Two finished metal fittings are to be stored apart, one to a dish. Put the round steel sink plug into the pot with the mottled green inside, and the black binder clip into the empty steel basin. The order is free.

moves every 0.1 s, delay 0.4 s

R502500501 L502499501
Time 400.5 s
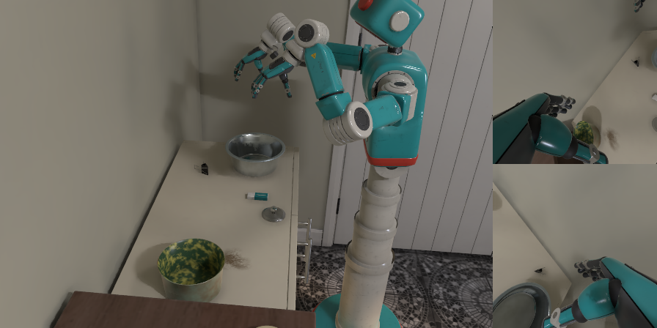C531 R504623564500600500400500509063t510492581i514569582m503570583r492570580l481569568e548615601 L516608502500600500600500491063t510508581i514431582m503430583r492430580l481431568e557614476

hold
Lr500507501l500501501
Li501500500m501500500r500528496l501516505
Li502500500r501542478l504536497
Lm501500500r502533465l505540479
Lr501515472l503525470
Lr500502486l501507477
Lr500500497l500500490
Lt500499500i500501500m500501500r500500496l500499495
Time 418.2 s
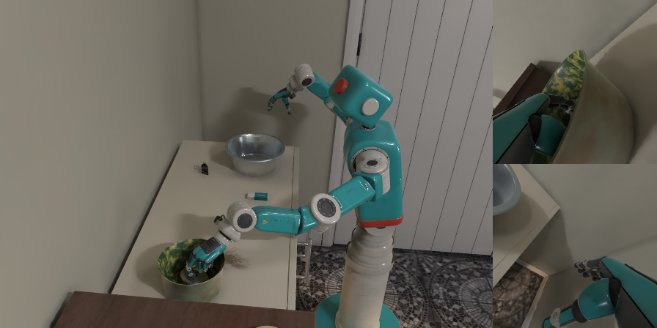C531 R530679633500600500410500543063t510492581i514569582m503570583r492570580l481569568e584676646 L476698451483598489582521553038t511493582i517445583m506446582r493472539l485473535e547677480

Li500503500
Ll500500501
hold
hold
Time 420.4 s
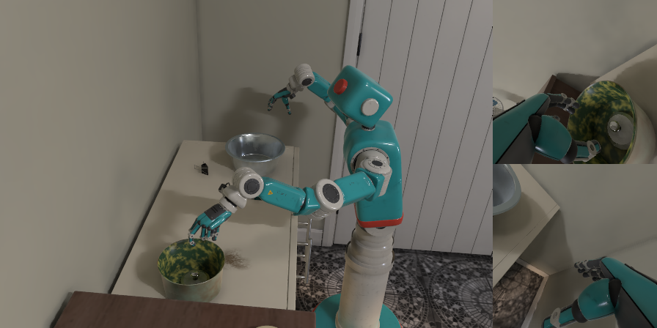C531 R530679633500600500410500543063t510492581i514569582m503570583r492570580l481569568e585675646 L478676453481598488582522553044t510496582i516442582m504442583r493474543l486474539e548667480

L501500516502501501500
L500500528504501501500
L500499538505500501500
L500499544505500501500
L500500548506501501500
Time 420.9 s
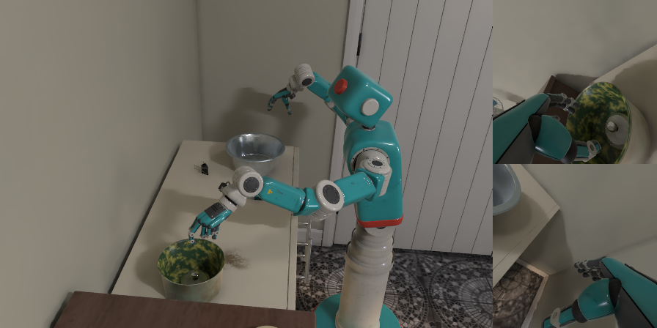C531 R530679633500600500410500543063t510492581i514569582m503570583r492570580l481569568e585675646 L478676456481598489582522553044t510496582i516442582m504442583r493474543l486474539e548667480

L500500549507501501500
L500500550507501501500
L500499549507501501500
L500500549507500500500
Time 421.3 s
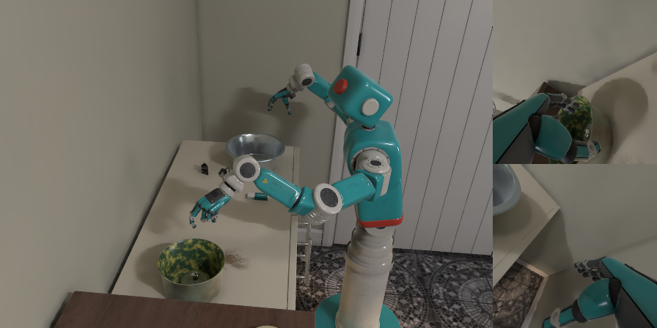C531 R530679633500600500410500543063t510492581i514569582m503570583r492570580l481569568e585675646 L477676470480598494582520553044t510496582i516442582m504442583r493474543l486474539e547670480

L500501549507500500500
L501502548508500501500
L501503548508500502500e490499521
Re494504499 L500503548508500501500e491498524
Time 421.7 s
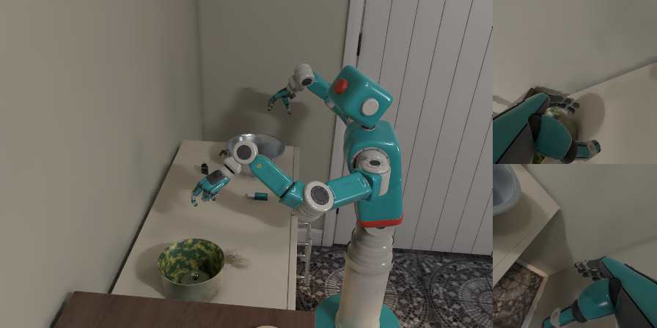C531 R530679633500600500410500543063t510492581i514569582m503570583r492570580l481569568e585675646 L475676494478597506582516554044t510496582i516442582m504442583r493474543l486474539e543672485

L500503548508500501500
L500505548508500501500
R501499499 L501506548508500501500
L501506548507500501500
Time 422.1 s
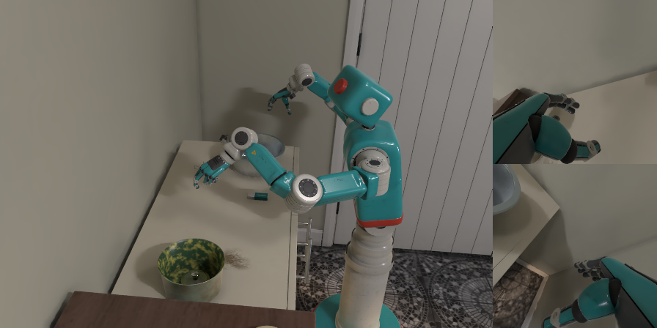C531 R529679633500600500410500543063t510492581i514569582m503570583r492570580l481569568e585675646 L474677513476596515582511556044t510496582i516442582m504442583r493474543l486474539e538672493

L500508547506500501500
L500510546506499501500
L500514542506499501500
L501517536505499501500
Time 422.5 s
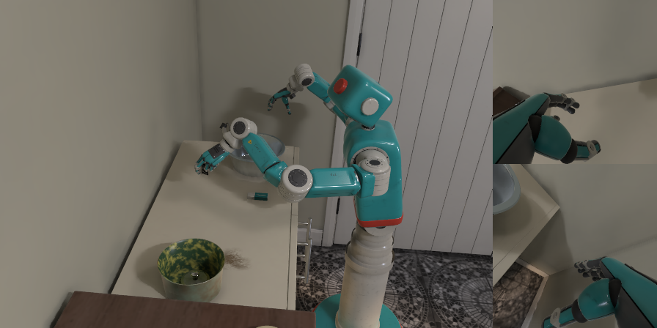C531 R529679633500600500410500543063t510492581i514569582m503570583r492570580l481569568e584676646 L473680537475593527582505557044t510496582i516442582m504442583r493474543l486474539e534672505

L501517528
L501514522502500500500
L501510515502500500500
L502506509502500501500e502498510
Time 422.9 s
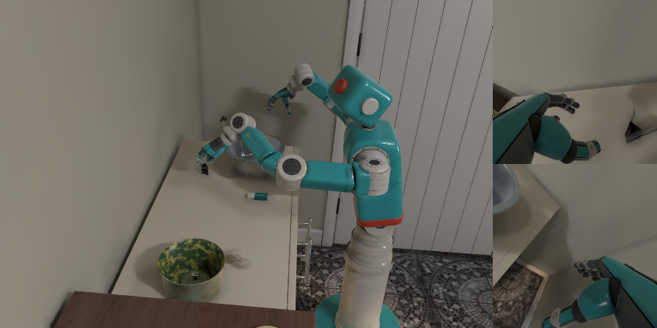C531 R529679634500600500410500543063t510492581i514569582m503570583r492570580l481569568e584676646 L472685557473590534581502559044t510496582i516442582m504442583r493474543l486474539e533673520

Le500496504
hold
hold
hold
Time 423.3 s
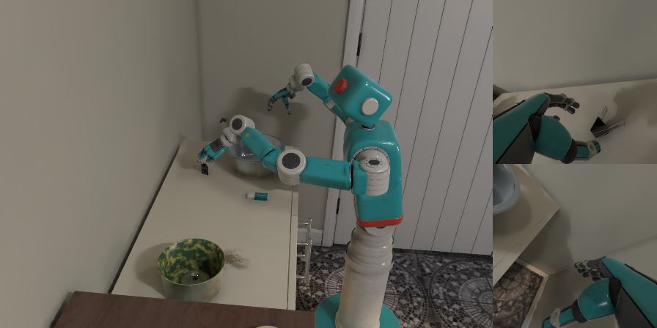C531 R529679633500600500410500543063t510492581i514569582m503570583r492570580l481569568e584676646 L471691567473589537581500559044t510496582i516442582m504442583r493474543l486474539e534675529

hold
hold
L502500497
L502500496
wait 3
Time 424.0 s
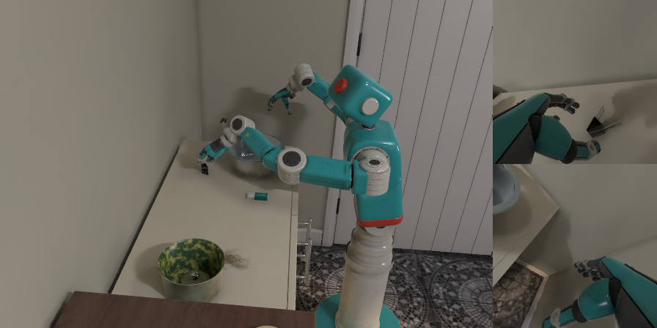C531 R529679633500600500410500543063t510492581i514569582m503570583r492570580l481569568e584676646 L471691567472588538581501559044t510496582i516442582m504442583r493474543l486474539e534674529

L502502498500499500500
L501505499
L500509501
L500512502500499500500e502499507
L499513502e503499508
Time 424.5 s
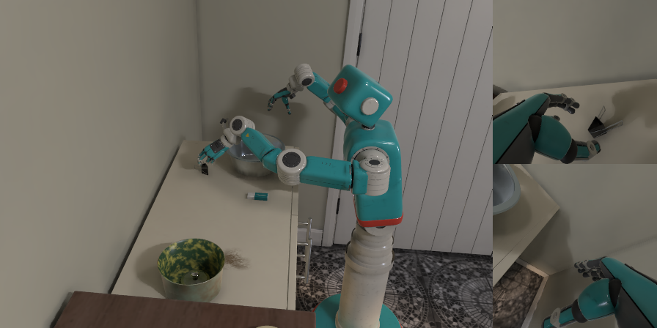C531 R529679633500600500410500543063t510492581i514569582m503570583r492570580l481569568e584676646 L471691567472588538581501559044t510496582i516442582m504442583r493474543l486474539e534674529

L499513501501499500500e502499509
L500512501
L501508500500499500500
L502506500
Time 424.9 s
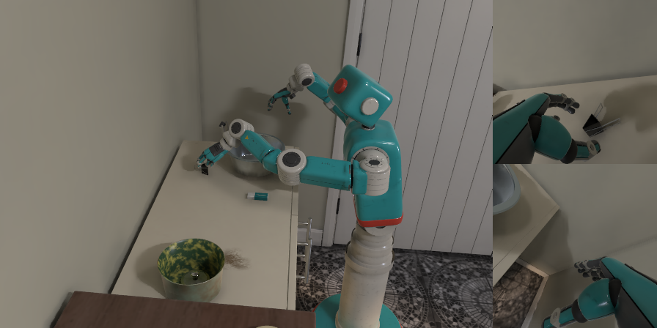C531 R529679633500600500410500543063t510492581i514569582m503570583r492570580l481569568e584676646 L470694568472588537580500560044t510496582i516442582m504442583r493474543l486474539e535675530

L502504499
hold
hold
hold
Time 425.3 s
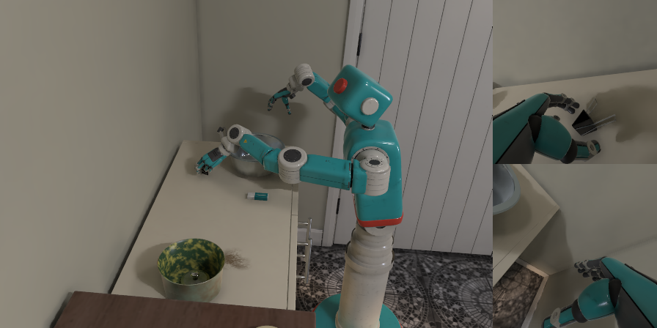C531 R529679633500600500410500543063t510492581i514569582m503570583r492570580l481569568e584676646 L469700569471588537579500561044t510496582i516442582m504442583r493474543l486474539e535675533

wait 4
Lt500494500i500506500m500505500
hold
L504499498t500494500i500505500m500505500
Lt500495500i500505500m500505500
Lt500496500i500505500m500505500
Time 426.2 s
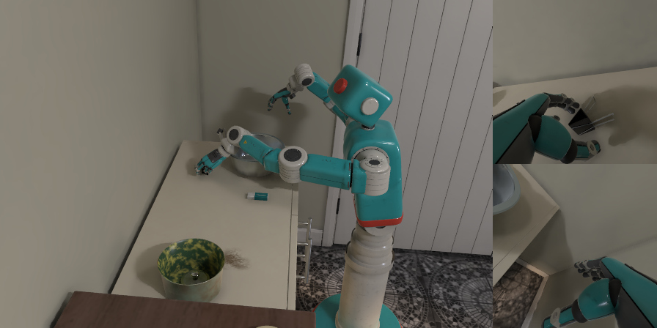C531 R529679633500600500410500543063t510492581i514569582m503570583r492570580l481569568e584676646 L468701569471588537579500561044t510496582i516443582m504442583r493474543l486474539e536675534

Lt500496500i500505500m500505500
Lt500496500i500504500m500505500
Lt500496500i500504500m500505500
Lt500496500i500504500m500505500
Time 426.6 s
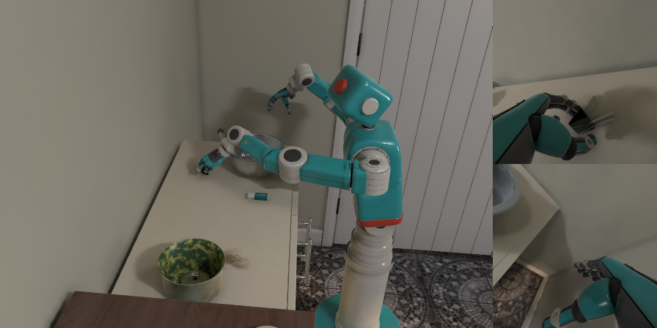C531 R529679633500600500410500543063t510492581i514569582m503570583r492570580l481569568e584676646 L469701569471588537579500561029t510489582i516450583m504449583r493474543l486474539e535675533

Lt500496500i500504500m500505500
Lt500496500i500505500m500505500
Lt500496500i500505500m500505500
Lt500496500i500505500m500505500
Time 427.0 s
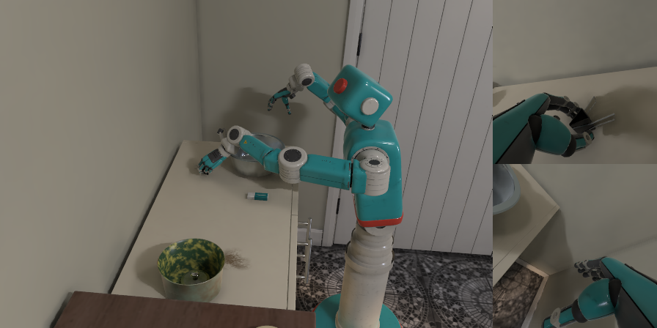C531 R529679633500600500410500543063t510492581i514569582m503570583r492570580l481569568e584676646 L469701569471588537579500561019t510484582i516456583m504455583r493474543l486474539e535675533

Lt500496500i500505500m500505500
Lt500501500i500503500m500505500
Lt500497499i499502499m500501499
Lt501490497i499504498m500502498
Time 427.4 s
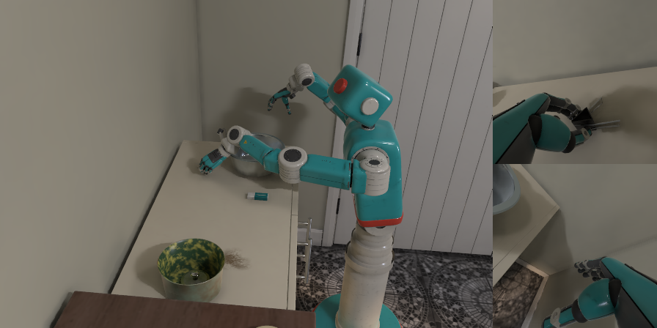C531 R529679633500600500410500543063t510492581i514569582m503570583r492570580l481569568e584676646 L469701569471588537579500561009t510480582i516461583m504461583r493474543l486474539e535675533

Lt502483495i498505498m500504497r500500498l500500498
Lt502483494i498507497m500506497
Lt502485495i498508497m500507497
Lt501487495i499509496r500500498l501500498
